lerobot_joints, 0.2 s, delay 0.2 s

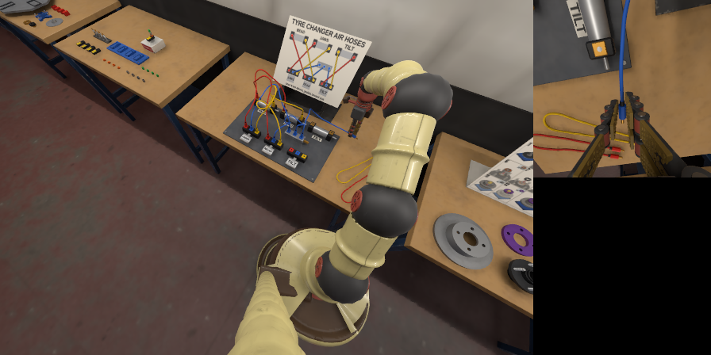R joints 8 39 16 71 -10 58 118, 715 -131 101, -8 -14 -99, 86 -50 0, 12. Torso joints 246. Base. Camera 40 201 855, 41 8 -91, 18 -98 0
{"j1.pos": 7.6, "j2.pos": 38.7, "j3.pos": 15.9, "j4.pos": 71.2, "j5.pos": -9.8, "j6.pos": 57.7, "j7.pos": 118.1, "grip.pos": 9, "t1.pos": 245.9, "forward.pos": 0.0, "left.pos": 0.0, "turn_left.pos": 0.0}

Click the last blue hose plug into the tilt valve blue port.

{"j1.pos": 7.9, "j2.pos": 36.9, "j3.pos": 15.8, "j4.pos": 72.2, "j5.pos": -8.9, "j6.pos": 57.7, "j7.pos": 117.2, "grip.pos": 0, "t1.pos": 245.9, "forward.pos": 0.2, "left.pos": -0.1, "turn_left.pos": 0.0}
